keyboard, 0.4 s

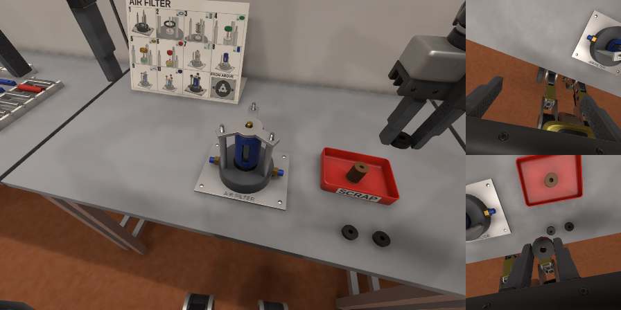R 244 199 201, 0 100 -1, 97 0 -23, 29. L -204 113 233, 0 100 0, 100 0 -9, 110. Base. Head 5 50. Camera 426, 0 77 64, 100 0 0

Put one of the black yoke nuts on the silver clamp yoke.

R> a60 f1 w45 x14
